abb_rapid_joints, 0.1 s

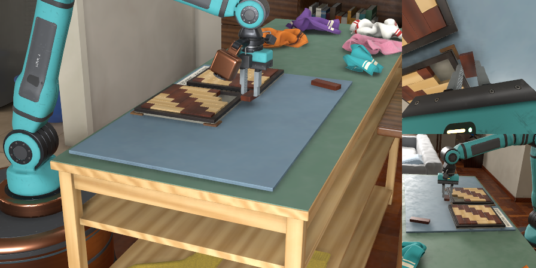R joints 4 12 95 0 73 107, 769 -48 48, -1 0 -100, 93 -36 -1, 29. Camera 938 -1744 612, -17 91 -38, 98 18 -1
MoveAbsJ [3.9,12.2,94.7,0.0,73.2,107.0], vmax, fine, tool0;
g_MoveTo 28.6;

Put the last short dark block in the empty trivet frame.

MoveAbsJ [3.0,6.9,99.2,-0.1,73.8,103.9], vmax, fine, tool0;
g_MoveTo 0.0;
